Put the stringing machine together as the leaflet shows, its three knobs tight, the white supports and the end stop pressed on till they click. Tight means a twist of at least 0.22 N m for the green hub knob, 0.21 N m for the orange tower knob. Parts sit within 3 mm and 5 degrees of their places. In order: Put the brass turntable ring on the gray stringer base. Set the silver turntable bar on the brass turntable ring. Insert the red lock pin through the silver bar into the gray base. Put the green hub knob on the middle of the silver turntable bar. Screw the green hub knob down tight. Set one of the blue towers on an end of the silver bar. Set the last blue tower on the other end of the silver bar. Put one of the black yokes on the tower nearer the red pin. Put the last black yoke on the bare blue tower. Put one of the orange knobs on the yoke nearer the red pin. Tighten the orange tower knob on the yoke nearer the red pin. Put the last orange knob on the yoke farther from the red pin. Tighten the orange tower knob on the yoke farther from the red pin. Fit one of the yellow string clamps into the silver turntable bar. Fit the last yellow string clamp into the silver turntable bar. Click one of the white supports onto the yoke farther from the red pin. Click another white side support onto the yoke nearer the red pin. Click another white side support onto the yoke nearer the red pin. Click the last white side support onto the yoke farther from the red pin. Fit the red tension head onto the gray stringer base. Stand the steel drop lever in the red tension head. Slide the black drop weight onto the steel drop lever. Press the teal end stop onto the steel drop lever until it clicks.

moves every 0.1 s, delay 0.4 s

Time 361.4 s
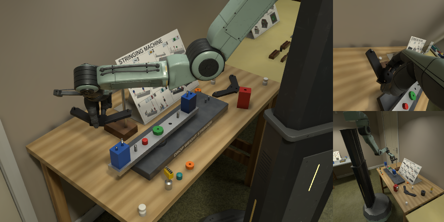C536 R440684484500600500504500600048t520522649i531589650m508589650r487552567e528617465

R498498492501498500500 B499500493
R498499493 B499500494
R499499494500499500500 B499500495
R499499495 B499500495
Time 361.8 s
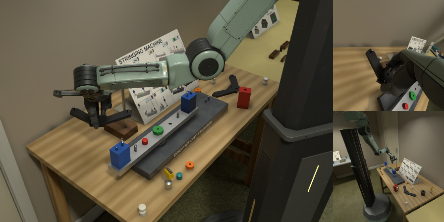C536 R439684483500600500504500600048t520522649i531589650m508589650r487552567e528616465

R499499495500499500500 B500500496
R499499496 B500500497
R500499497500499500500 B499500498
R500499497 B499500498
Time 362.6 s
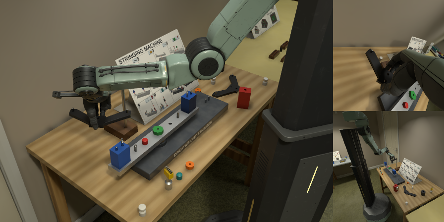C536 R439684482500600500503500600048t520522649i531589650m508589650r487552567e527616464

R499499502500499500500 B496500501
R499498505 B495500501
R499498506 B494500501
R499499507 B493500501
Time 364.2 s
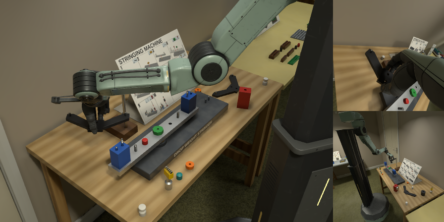C536 R439684476499600500499500600048t519522649i531589650m509590650r487552568e529615455

R496499517 B484500502
R495498517t503529493i498486497 B484500502
R496498518 B483500502
R496499518 B483500502
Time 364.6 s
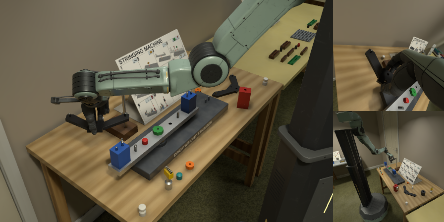C536 R439684475499600500499500600048t519522649i531589650m509590650r487552568e529613451

R496499518501501500500 B483500502
R496498518 B483500502
R496498518 B483500502
R496499518 B483500502
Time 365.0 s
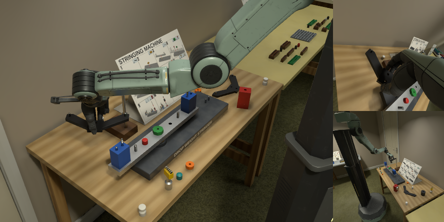C536 R438684475500600500498500600048t519522649i531589650m508590650r487552568e529612447

R497499517 B484500502
R496498517 B484500502
R496498517500501501500 B484500501
R496499516 B484500501
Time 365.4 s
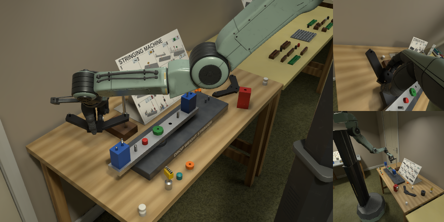C536 R438684475500600501499499600048t519522649i531589650m508590650r487552568e528609442

R497499515 B485500502
R497498515 B486500502
R497499514 B487500502
R497499514 B487500501
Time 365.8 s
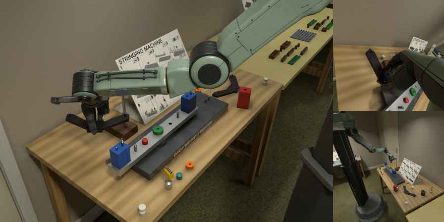C536 R439684475499600500499500600048t519522649i531589650m508590650r487552568e527607439

R497499513 B488500501
R497498512 B489500501
R498499511500501500500 B489500502
R497498511 B490500501
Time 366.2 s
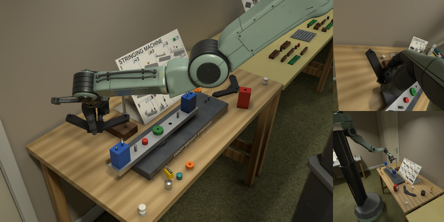C536 R439684475499600500498500600048t519522649i531589650m508590650r487552568e527604435

R498498509 B491500501
R499499509501500500500 B492500501
R499499508 B493500501
R499498506t504530493i498485497 B495500501
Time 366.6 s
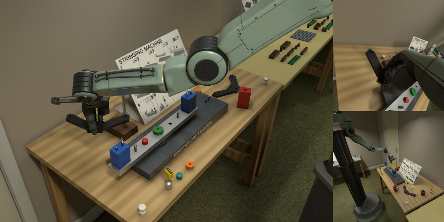C536 R439684475499600500499500600048t519522649i531589650m508590650r487552568e525601433

R499499505 B496500501
R500499505 B496500500
R500499504
hold
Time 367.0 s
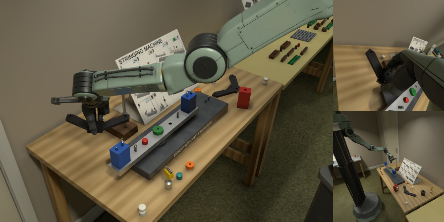C536 R439684475499600500498499600048t519522649i531589650m508590650r487552568e524598432

hold
hold
R501497499500501500500t502530493i499485497
R503494498
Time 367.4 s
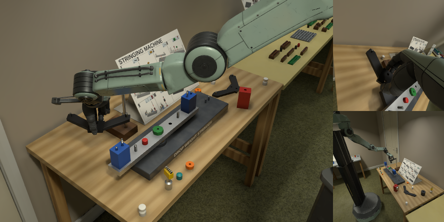C536 R439684475499600501498499600048t521522649i530590650m508589650r487552568e524597431

R504491496500503500500
R506488494500505500500
R508484492500506500500
R510482490500507499500
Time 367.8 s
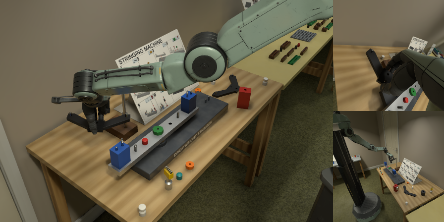C536 R439684475499600500499500600048t520522649i530590650m508589650r487552568e524598431

R511484489500508499500
R511487488500510500500
R512493487500511500500
R512496487501511499500
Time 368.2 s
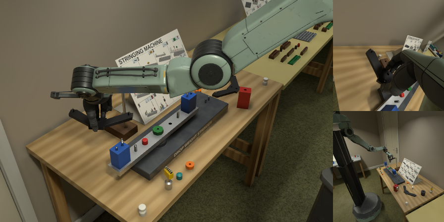C536 R442678472499600500507500600048t520522649i531589650m508589650r487552568e528602429

R512498487500511499500t501530493
R512499486500511499500
R513500486500512499500
R513500487500512500500
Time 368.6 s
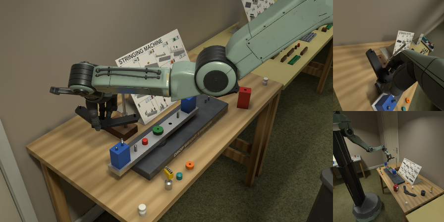C536 R447674467499600500522500598048t520522649i531589650m508589650r487552568e530604427

R513500487500511500500
R514502487500511499500
R513503488500511499500
R512503488500511500500
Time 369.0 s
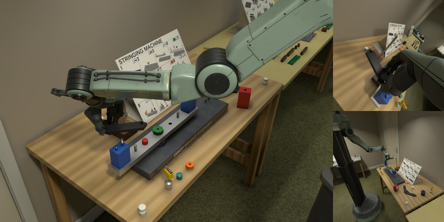C536 R453674461499600501539500592048t519522649i531589650m508590650r487552568e530605424

R511502490500509500500
R510501493500507499500
R506500495499505499500
R503499497499503500500
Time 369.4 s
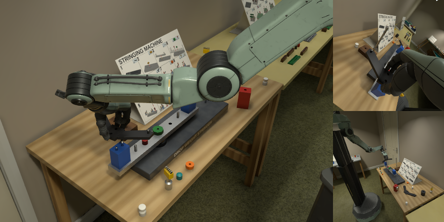C536 R459675455499600501556500583048t519522649i531589650m508590650r487552568e531606422

R501499499500501500500
hold
hold
R500499499500500499500
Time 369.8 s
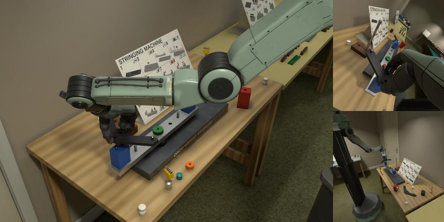C536 R462676453499600500562500578048t519522649i531589650m508590650r487552568e532606421

R501500499500501498500
R500500499500501497500
R500501499
R499500499500501498500
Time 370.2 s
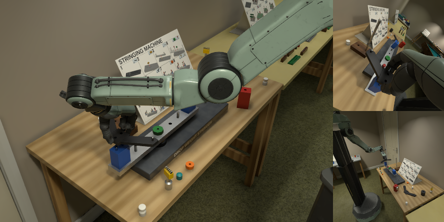C536 R462676453500600501562500578048t519522649i531589650m508590650r487552568e532606421

R500501500500501498500
hold
hold
hold
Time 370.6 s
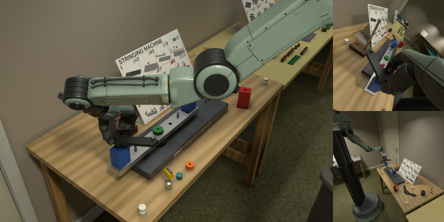C536 R462677452503600500563498577048t519522649i531589650m508590650r487552568e529604421

hold
hold
hold
R500500500
R500502500
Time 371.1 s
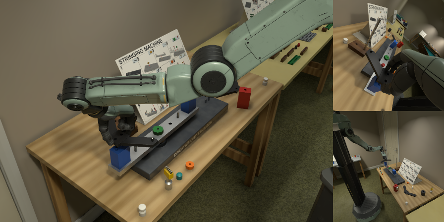C536 R462677452504600500564497577048t519522649i531589650m508590650r487552568e527602421

R500503499
R500503499
R500502500
R500503501
R501503501
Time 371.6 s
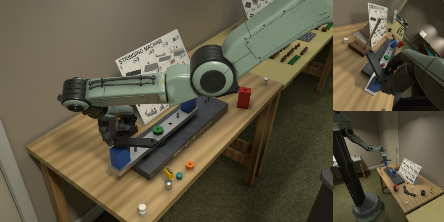C536 R462678452505600500564497577048t519522649i531589650m508590650r487552568e527602421

R501498500
hold
hold
hold
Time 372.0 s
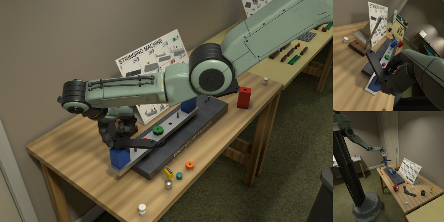C536 R462679452504600500564497577048t519522649i531589650m508589650r487552568e526601421

hold
R500499500
hold
R501499500
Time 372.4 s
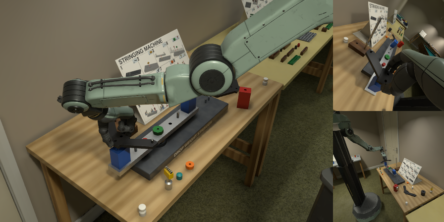C536 R462679452505600500564497577048t519522649i531589650m508589650r487552568e526601421

R502498501
hold
R501499500
R500501500
R500502500
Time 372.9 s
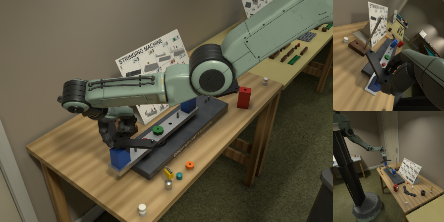C536 R462679452504600500564497577048t519522649i531589650m508589650r487552568e527602421

R500503499t503530492
R500503499
R500502500
R501501501
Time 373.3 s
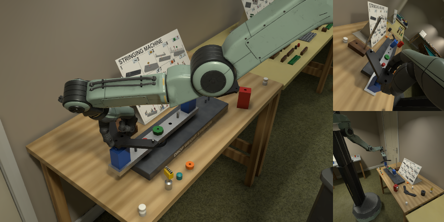C536 R462679452504600500564497577048t519522649i531589650m508590650r487552568e527602422

R501501500t503531492m499485495
R500502500
R500502500
R500502500
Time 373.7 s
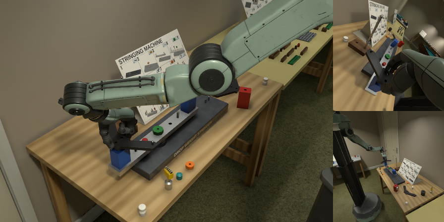C536 R462681452505600500564497577048t520523649i531589650m508590650r487552568e526601422

R501502500
R501502500
R500502500
R500503500
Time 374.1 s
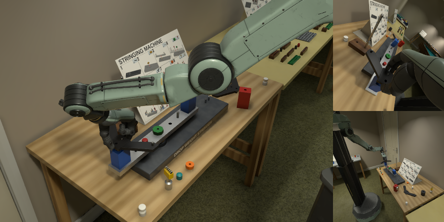C536 R462682452504600500564497577048t520523649i530589650m508589650r487552568e526600422

R500498500
hold
R501497500
hold
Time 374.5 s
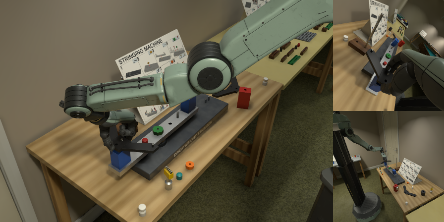C536 R462683452504600500564497577048t520523649i530589650m508589650r487552568e525599422

hold
hold
hold
R499500500
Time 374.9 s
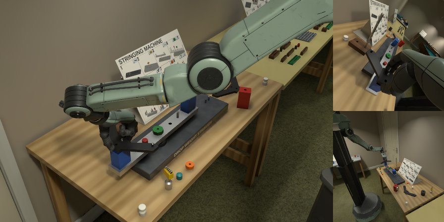C536 R462683452504600500564497577048t520523649i530589650m508589650r487552568e525600422

hold
R500500500
R500501500
R500501500
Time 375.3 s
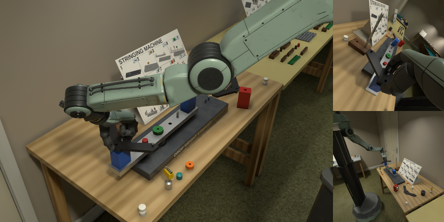C536 R462683452505600500564497577048t520523649i530589650m508589650r487552568e525600422

R500500500
R501501500
hold
R500500500
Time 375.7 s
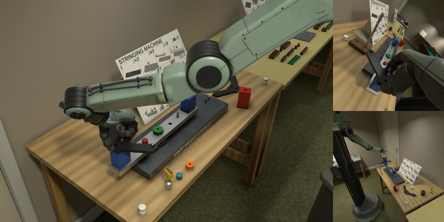C536 R462684452504600500564497577048t520523649i530589650m508589650r487552568e524599422

R500501500
hold
R500500500
R500500500
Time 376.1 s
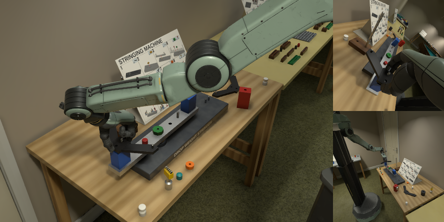C536 R462685452504600500564497577048t520523649i530589650m508589650r487552568e524598422

R501501500
R501501500
R500501500
R500501500t501531492
